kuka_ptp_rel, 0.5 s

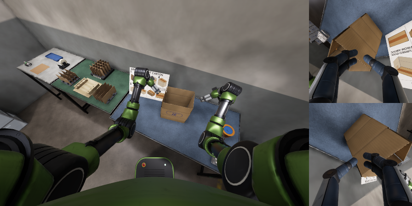R joints 30 20 94 15 -87 -145, 588 -390 272, 15 57 -81, -64 68 36, 13, tips 0 -16 146, 12 15 147, -12 15 147. L joints -15 31 84 8 -84 -131, 643 -28 306, -16 -57 -81, 89 28 -37, 14, tips 0 16 145, 12 -15 147, -12 -15 146. Torso joints 768. Base. Head 0 57. Camera 105 -2 960, 54 0 -84, 0 -100 0

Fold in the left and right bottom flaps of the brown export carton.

R: PTP_REL {A1 -1.89, A2 -1.57, A3 -1.33, A4 -0.79, A5 3.28, A6 0.98}
L: PTP_REL {A1 -1.31, A2 3.44, A3 -13.76, A4 -0.30, A5 10.43, A6 -0.15}
L: GRIP(13.6)
